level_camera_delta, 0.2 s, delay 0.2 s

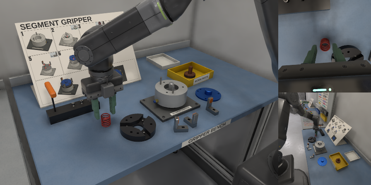R -101 410 571, 0 100 0, 84 0 54, 41. Base. Camera 459, 1 51 86, 100 -1 0

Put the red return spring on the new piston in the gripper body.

R500518500500500500500 B500500500
